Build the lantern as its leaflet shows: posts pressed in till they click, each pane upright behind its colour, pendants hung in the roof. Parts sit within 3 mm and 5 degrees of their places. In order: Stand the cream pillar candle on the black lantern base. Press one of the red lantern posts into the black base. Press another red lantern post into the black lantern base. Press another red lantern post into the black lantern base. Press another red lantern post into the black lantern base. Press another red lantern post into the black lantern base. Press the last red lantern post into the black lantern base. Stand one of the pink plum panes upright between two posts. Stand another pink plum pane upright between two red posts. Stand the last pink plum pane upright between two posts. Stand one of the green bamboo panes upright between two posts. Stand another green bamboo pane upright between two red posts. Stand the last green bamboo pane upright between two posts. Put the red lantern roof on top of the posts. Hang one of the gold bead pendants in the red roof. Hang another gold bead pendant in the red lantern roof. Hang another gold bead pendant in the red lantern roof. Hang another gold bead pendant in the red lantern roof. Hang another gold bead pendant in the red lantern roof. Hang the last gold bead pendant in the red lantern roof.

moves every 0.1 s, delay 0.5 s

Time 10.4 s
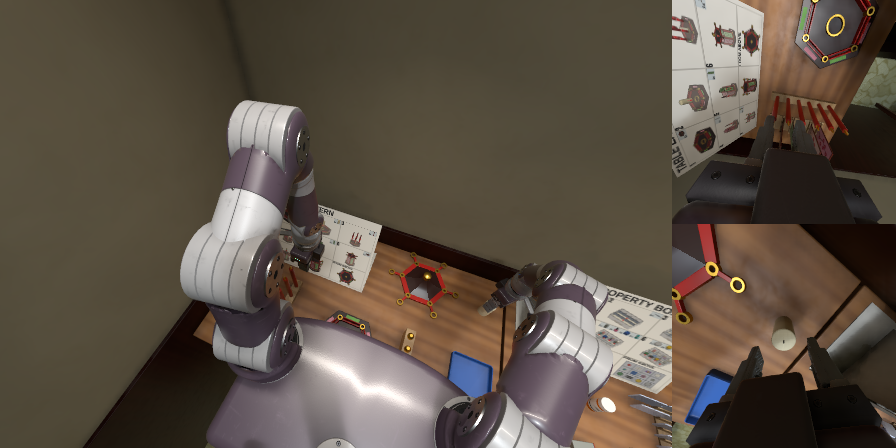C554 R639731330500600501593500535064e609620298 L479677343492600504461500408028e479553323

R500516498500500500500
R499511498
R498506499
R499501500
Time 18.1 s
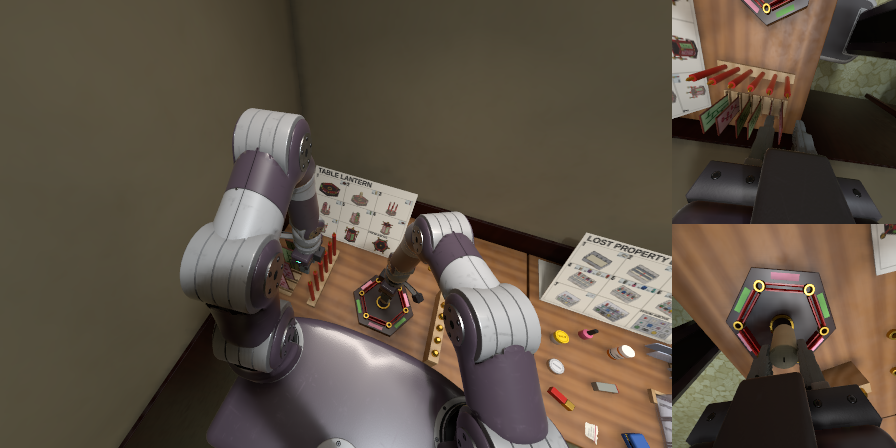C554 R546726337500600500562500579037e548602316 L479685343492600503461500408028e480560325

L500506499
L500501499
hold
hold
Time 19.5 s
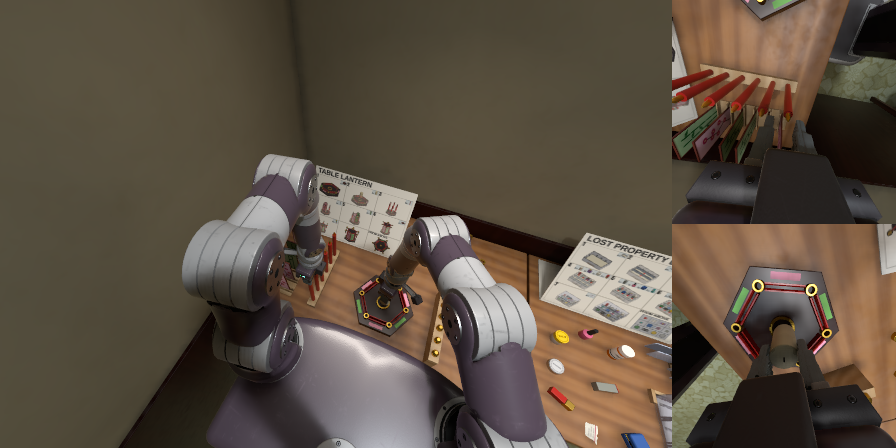C554 R546728337500600500562500579037e548603317 L480702343492600504461500408028e481577327

R499508498
R500506498
R501506498
R501506499
R500506499
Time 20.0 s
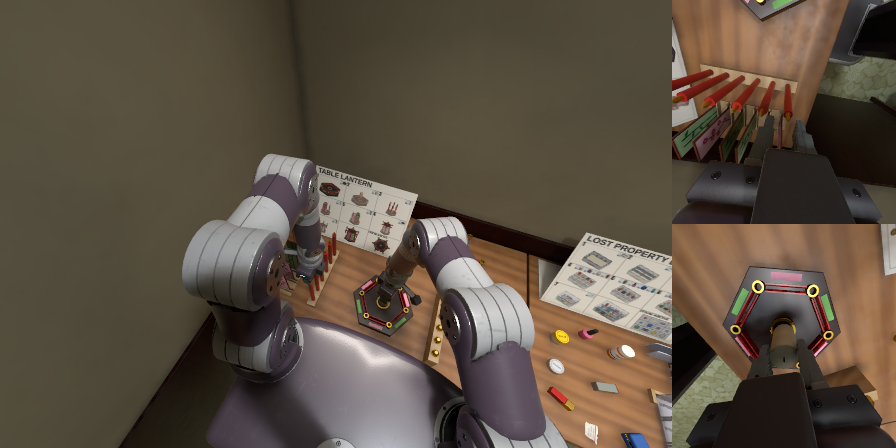C554 R545730337500600500562500579037e548605317 L480702343492600503461500408028e481577327

R500503499
hold
hold
hold
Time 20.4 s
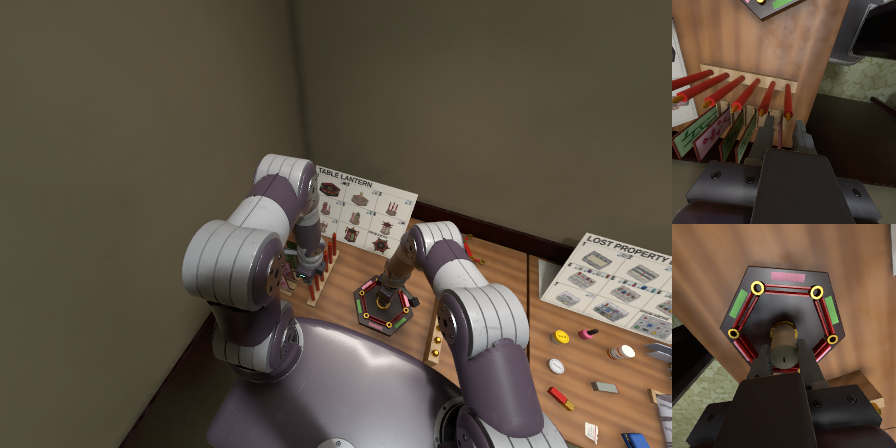C554 R545733337500600500562500579037e547609317 L480702343492600503461500408028e481577327

R500502499500500500519
hold
L500499499
hold
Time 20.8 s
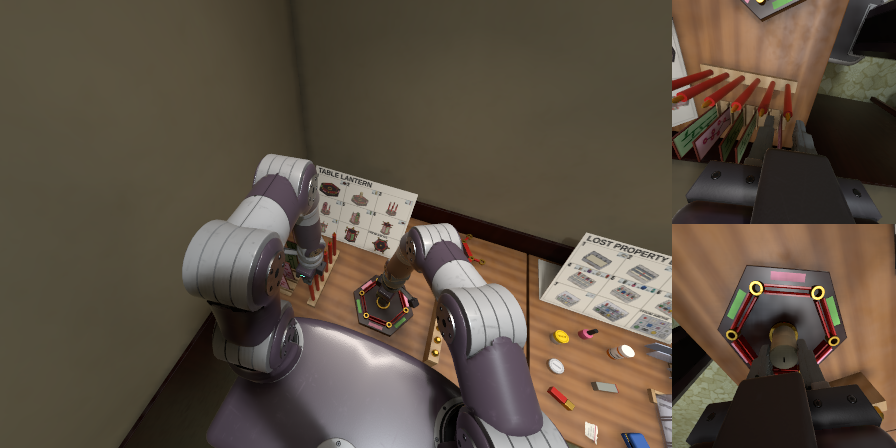C554 R545735337500600500562500579037e547610317 L480702344492600504461500408028e481577327

hold
hold
R501490498
R501479498
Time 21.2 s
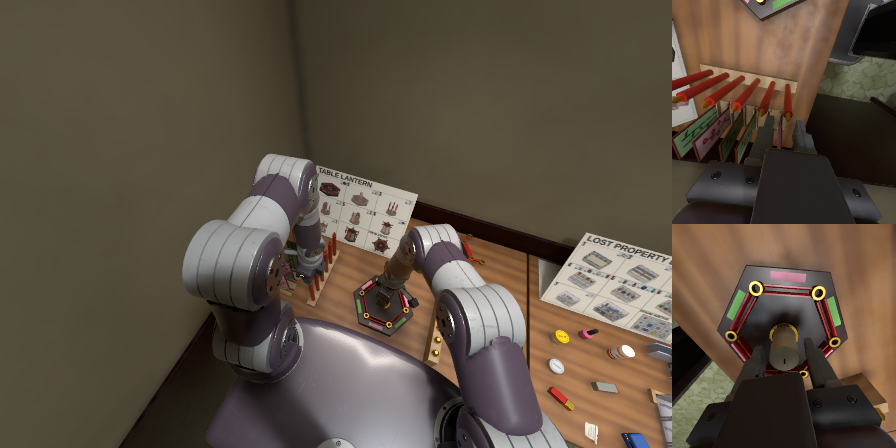C554 R545735337500600500562500579056e547611317 L480702343492600503461500408028e481577327

R504465499
R508456497500500500505
R518456490502500502500
R529461482503500504506
R536469477503499505500
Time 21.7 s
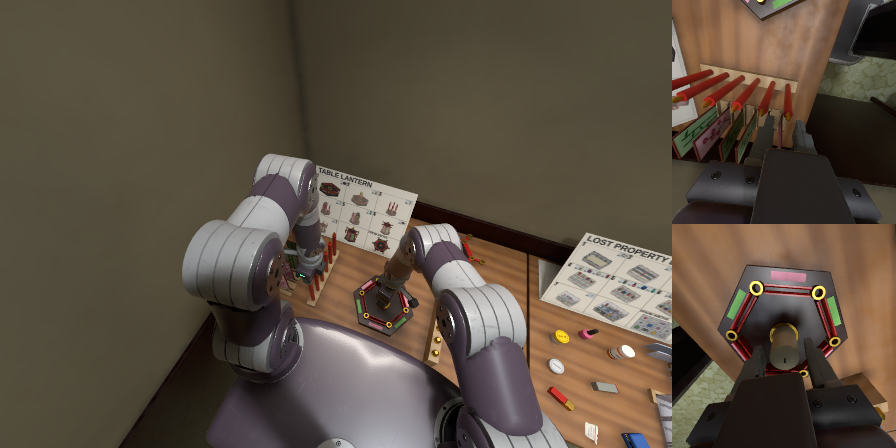C554 R545734337500600500562500579056e547610317 L480702343492600503461500408028e481577327

R538473474503499506505
R539475475504499506500
R539475476504499506504
R540474476503499505500
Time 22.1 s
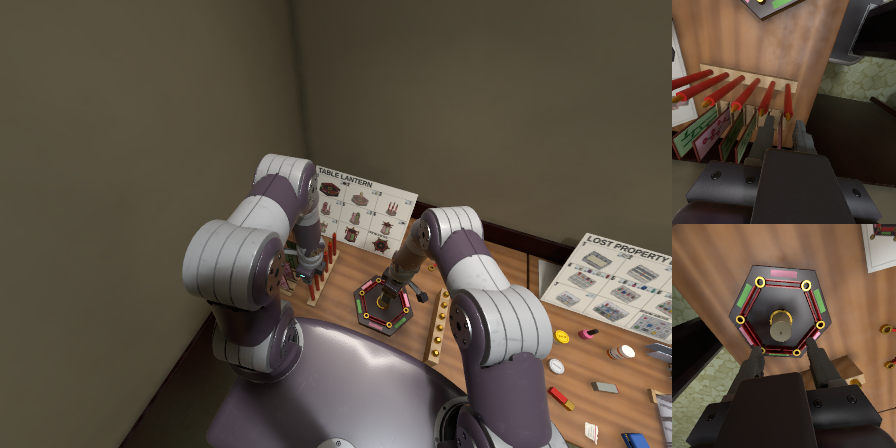C554 R551715334498600503562499579065e555589313 L480702343492600503461500408028e481577327

R540474475503499505505
R538475475503499505500
R539474474504499506505
R539474475504499506500
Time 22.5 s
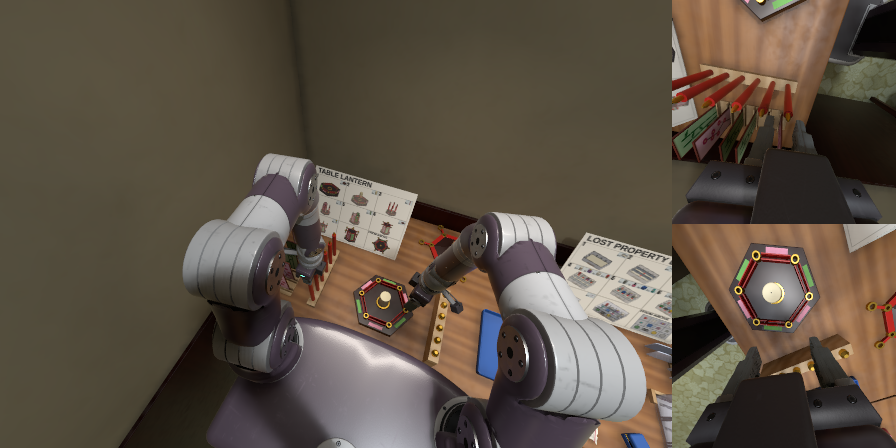C554 R564705326490599508561500579070e566582300 L479702343492600503461500408028e480577327

R540474476503499505504
R542474476503499505500
R543475476503499505504
R539476477503500505500
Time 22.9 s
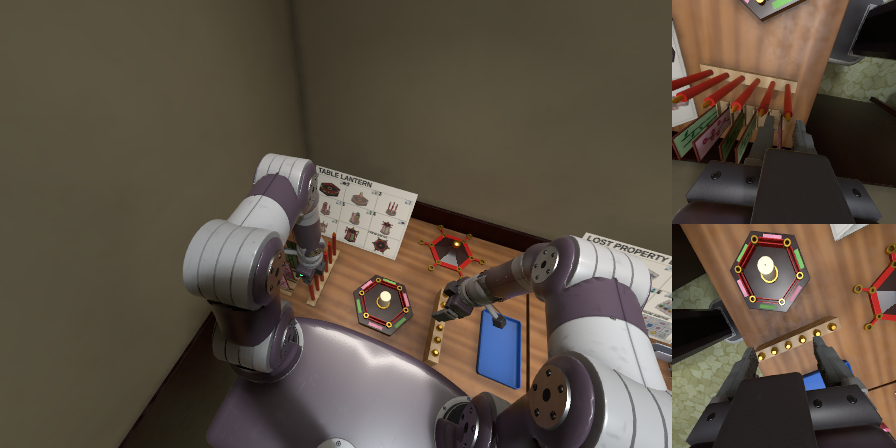C554 R583693315481597514559500580084e581573280 L479702344492600503461500408028e480577327

R535478480503500504500
R525483485502499503500
R515489491501499502500
R506494495
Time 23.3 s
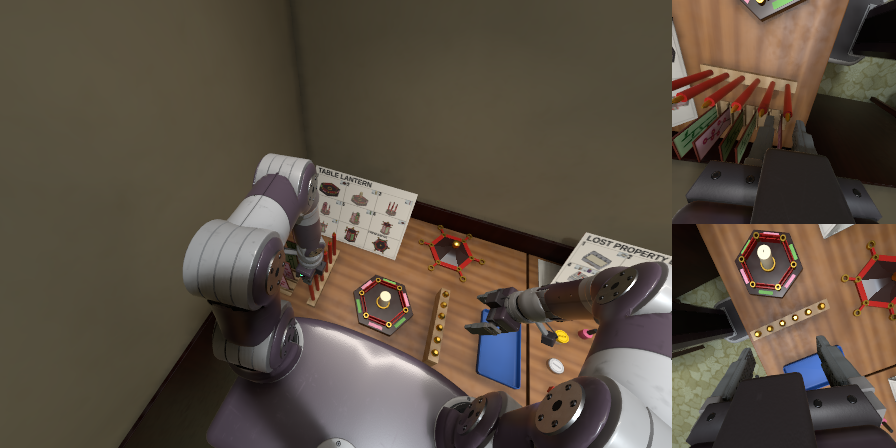C554 R600682306473594520558499581092e590568269 L479702344492600503461500408028e480577327

hold
hold
hold
hold
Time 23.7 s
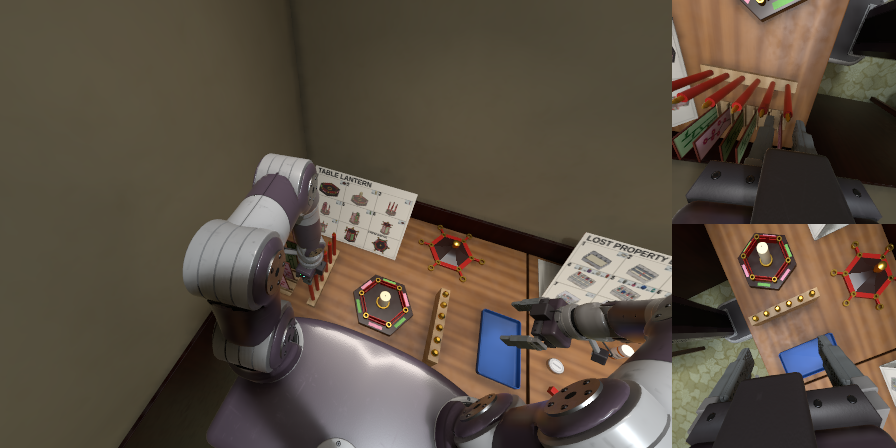C554 R612674299468591524558499581092e594566264 L479702344492600504461500408028e480577327

hold
R499499499
hold
hold
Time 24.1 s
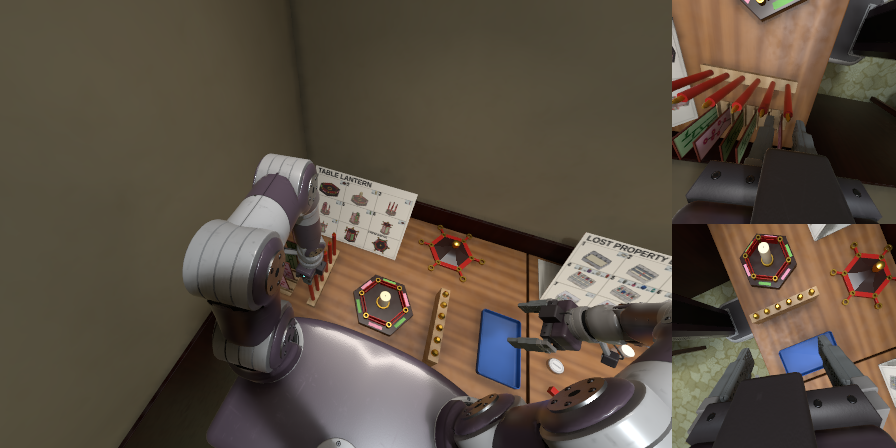C554 R614673298467591524558500582092e595566263 L479702344492600504461500408028e480577327

L498506497
L497514496
L498522496
L499527498
L499529499
L499529500
L499522500
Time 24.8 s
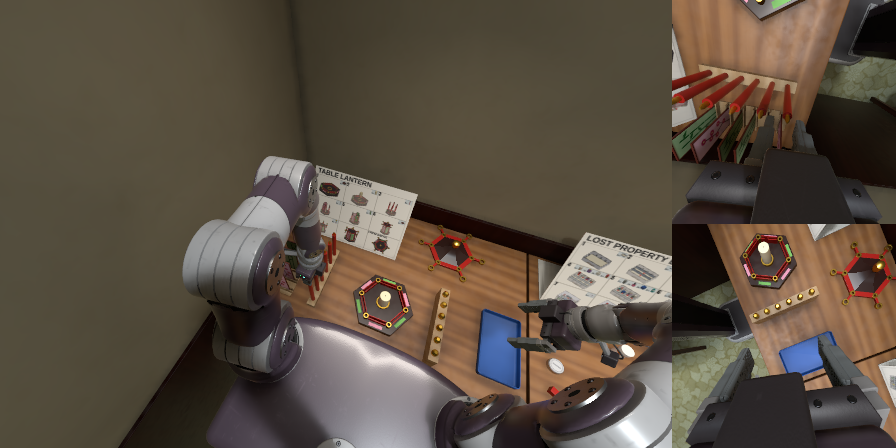C554 R614673298467591524558500582092e595566263 L479704343492600503461500408028e480578327

L499513500
L499505500
hold
hold
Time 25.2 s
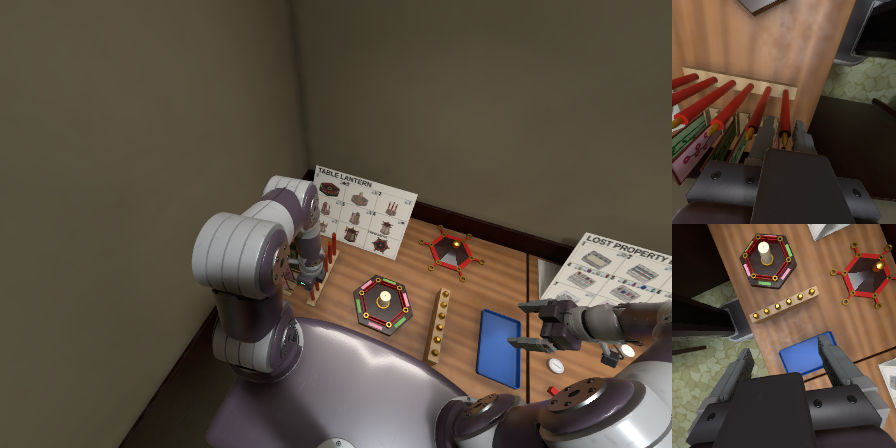C554 R614673298467591524558499582092e595566263 L479718343492600503461500408028e480592328

L500499499500501500472
hold
L499500500500500500500
hold
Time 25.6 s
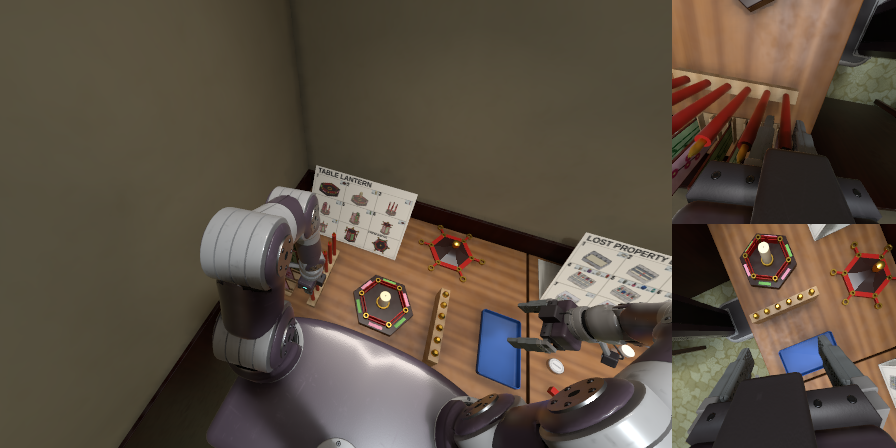C554 R614673298467591524558500582092e595566263 L479722343492600503461500408028e480596327

hold
hold
L499491500
L500481500
